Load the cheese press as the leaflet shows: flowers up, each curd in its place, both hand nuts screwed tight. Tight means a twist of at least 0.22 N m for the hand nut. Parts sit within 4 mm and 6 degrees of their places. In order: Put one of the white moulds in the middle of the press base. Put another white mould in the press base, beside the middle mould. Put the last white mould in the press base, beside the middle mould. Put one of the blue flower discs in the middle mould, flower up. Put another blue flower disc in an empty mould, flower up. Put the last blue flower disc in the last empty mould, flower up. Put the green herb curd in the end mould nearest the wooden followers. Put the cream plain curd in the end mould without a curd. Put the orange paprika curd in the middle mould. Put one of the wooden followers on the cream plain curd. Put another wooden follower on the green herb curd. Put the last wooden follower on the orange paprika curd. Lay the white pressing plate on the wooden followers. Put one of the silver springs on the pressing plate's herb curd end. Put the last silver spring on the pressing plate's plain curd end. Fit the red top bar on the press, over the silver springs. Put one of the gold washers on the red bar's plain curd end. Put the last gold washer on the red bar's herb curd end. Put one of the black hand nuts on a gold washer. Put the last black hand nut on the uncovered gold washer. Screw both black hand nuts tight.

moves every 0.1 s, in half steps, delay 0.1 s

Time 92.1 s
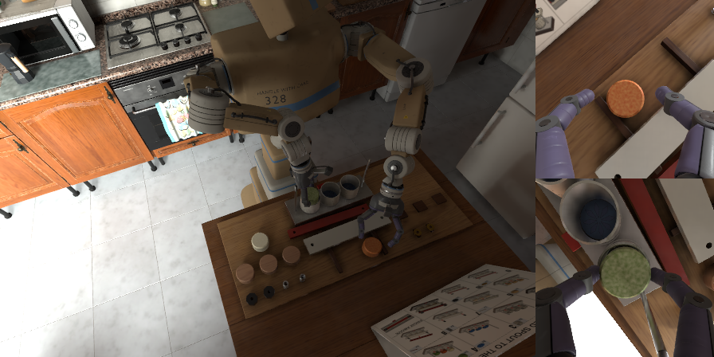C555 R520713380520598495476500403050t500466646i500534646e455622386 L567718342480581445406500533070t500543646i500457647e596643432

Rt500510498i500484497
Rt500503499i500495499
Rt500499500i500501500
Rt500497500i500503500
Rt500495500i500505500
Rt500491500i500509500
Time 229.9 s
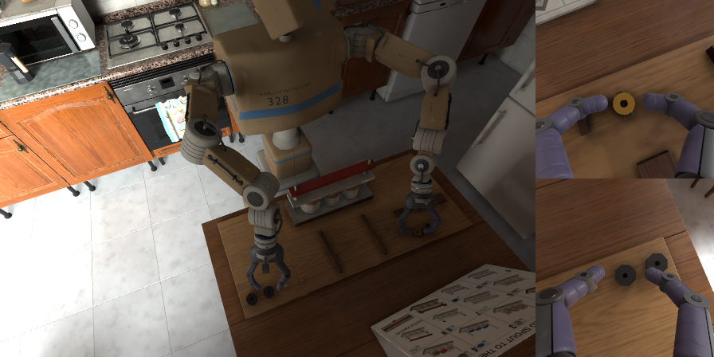C555 R485719308498585447400500504045t500469646i500531646e447639378 L606735352500576435400500499035t500526630i500475631e618650443

Lt500496500i500505500
hold
Lt500496500i500505500
Lt500497500i500505500
Li500505500
Lt500498500i500505500
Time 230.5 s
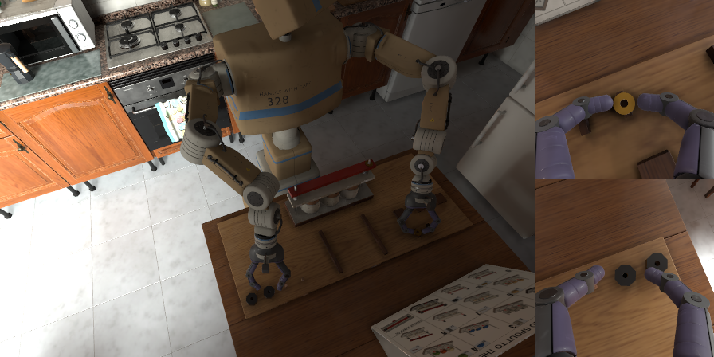C555 R485719308498585447400500504045t500469646i500531646e447639378 L606735352500576435400500499023t500521630i500481631e618650443

Lt500497500i500505500
Lt500496500i500505500
Lt500496500i500505500
Lt500500499i500502499
Lt500499498i500505496
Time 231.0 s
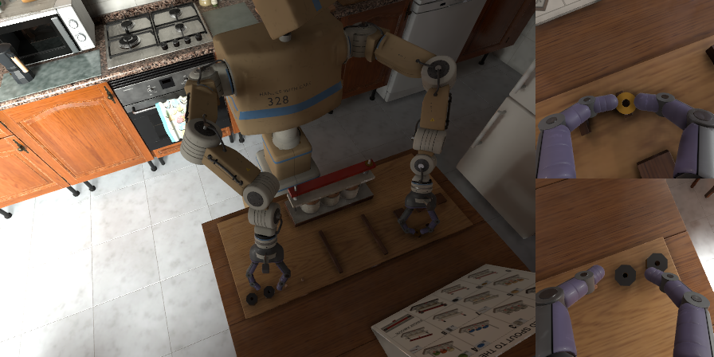C555 R485719308498585447400500504045t500469646i500531646e447639378 L606735352500576435400500499016t500518631i500485632e618650443

Lt500498498i500506496
Lt500496498i500507497
Lt500495498i500506498
hold
Li500506497
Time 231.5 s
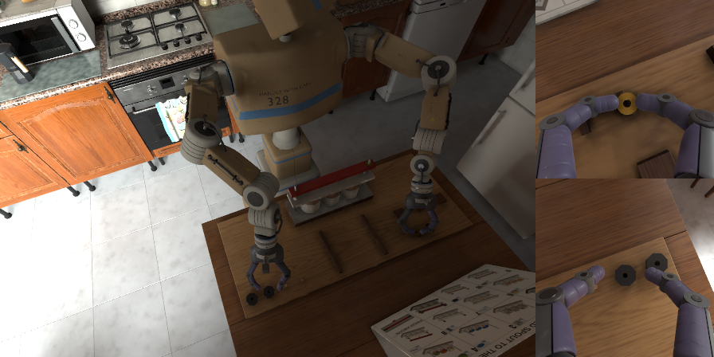C555 R485719308498585447400500504045t500469646i500531646e447639378 L606735352500576435400500499016t500519630i500486631e618650443

hold
L499492501
L499486501
L496476504
L488470508501502499500
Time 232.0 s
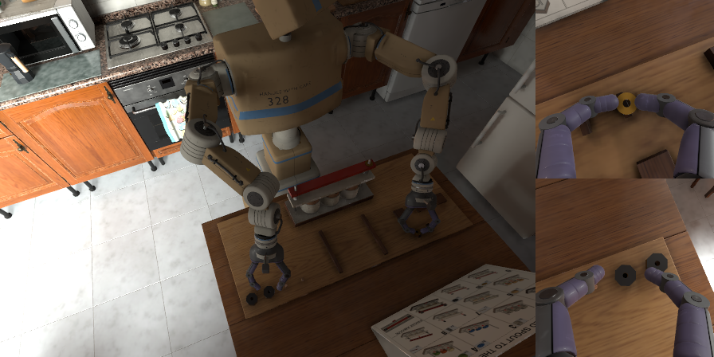C555 R485719308498585447400500504045t500469646i500531646e447639378 L606733351500576435400500499016t500518630i500486631e618649443

L475462511500504500500
L458456516500508500500
L442448519500512500500
L429442523500514500500
L416438526500518500500
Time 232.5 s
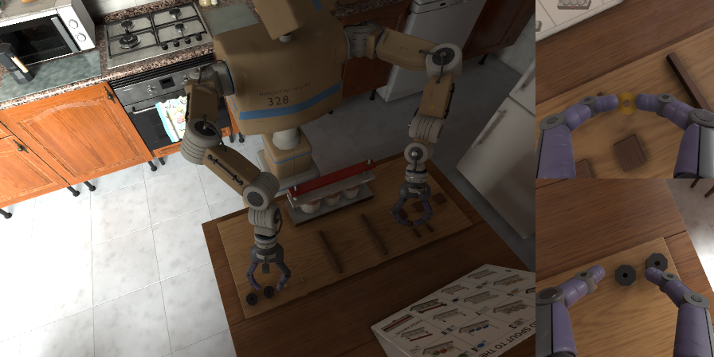C555 R485719308498585447400500504045t500469646i500531646e447639378 L596722355496576435400500506016t500518630i500486631e619641445

L414440526500522500500
L411444526503524500500
L411450526503524500500
L409452525500526500500
L408452523500528500500
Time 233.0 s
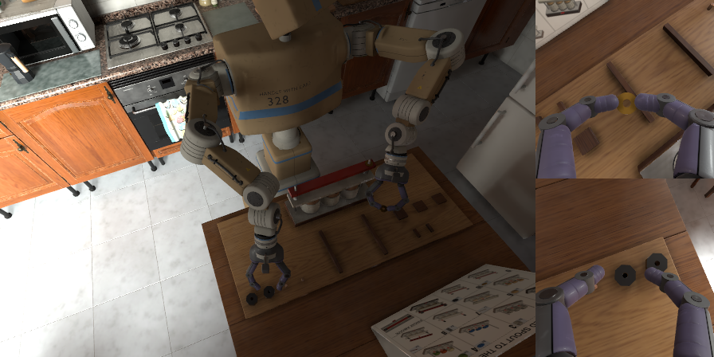C555 R485719308498585447400500504045t500469646i500531646e447639378 L570707362482576438404500528016t500518630i500486631e615629445

L408456523501528501500
L408458523501528501500
L405460523500528500500e463476485
L401462521500528500500e456476483
L398466521501528501500e454482482
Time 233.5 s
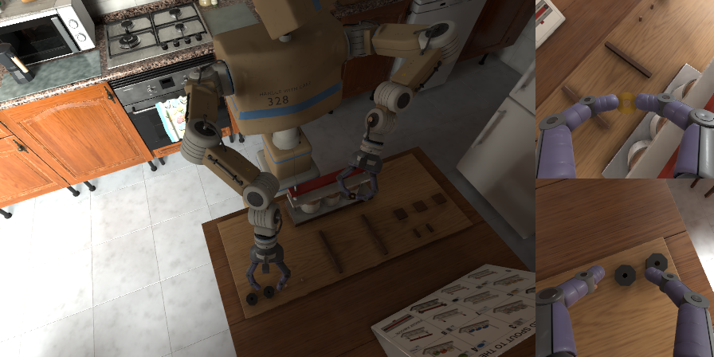C555 R485719308498585447400500504045t500469646i500531646e447639378 L545697367467577445414500552016t500518630i500486631e606622442

L401470521501526501500e453488480
L404472519499526501500e450488480
L408476517499522501500e450494480
L414480515499518501500
L425486516500516500500
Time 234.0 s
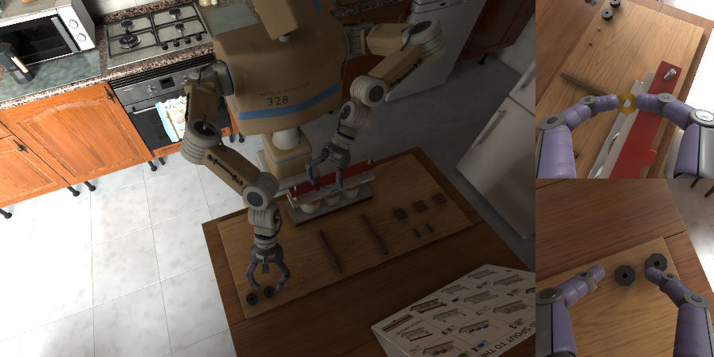C555 R485719308498585447400500504045t500469646i500531646e447639378 L520691372456576453427500568016t500518630i500486631e592618437

L438490512500512500500
L453494510500508500500
L467496508
L480498505499502501500
L490500504499502501500
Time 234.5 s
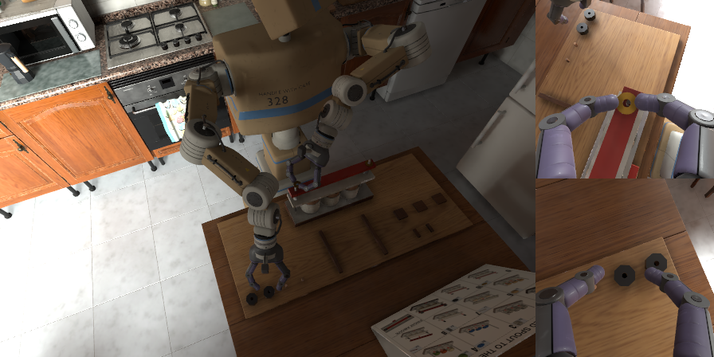C555 R485719308498585447400500504045t500469646i500531646e447639378 L507690373453577456432500573016t500518630i500486631e584618435

hold
hold
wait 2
L501502504
L503506503
L503508503
